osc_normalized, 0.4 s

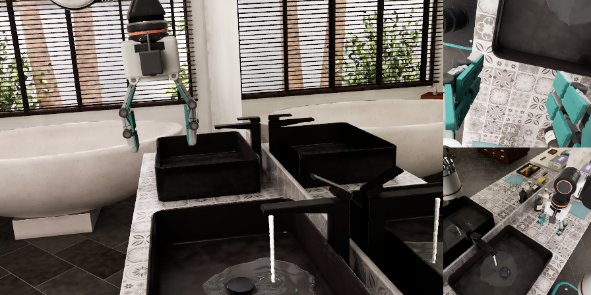R 95 -423 1267, 0 -4 -100, 0 -100 4, 81. Camera -638 -438 1424, 96 -11 -24, -13 -99 -6

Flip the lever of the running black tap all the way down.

[0.307, -0.509, -0.003, -0.117, -0.003, -0.003, 0.79]
